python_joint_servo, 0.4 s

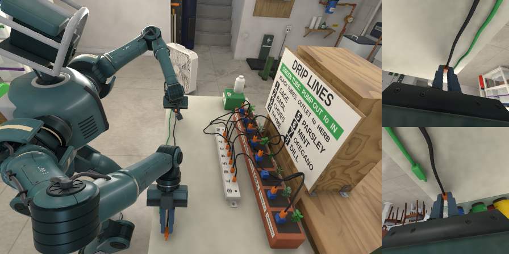R joints 119 42 -130 118 -92 95 -21, 397 -304 828, 0 -56 -83, 100 -1 1, 11. L joints 118 38 -127 117 -90 96 -18, 398 279 833, 0 56 -83, -100 -1 -1, 11. Torso joints 250. Base. Camera 429 -582 1435, 4 77 -64, 100 -1 6
right.servo_j([2.079, 0.732, -2.270, 2.056, -1.614, 1.662, -0.363])
right.gripper.move(0.011)
left.servo_j([2.058, 0.663, -2.221, 2.039, -1.566, 1.681, -0.318])
left.gripper.move(0.011)
torso.move(0.250)
base.move(0.000, 0.000, 0.000)

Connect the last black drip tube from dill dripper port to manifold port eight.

right.servo_j([2.225, 0.843, -2.150, 2.063, -1.477, 1.702, -0.361])
right.gripper.move(0.000)
left.servo_j([2.228, 0.740, -2.088, 2.005, -1.390, 1.728, -0.334])
left.gripper.move(0.000)
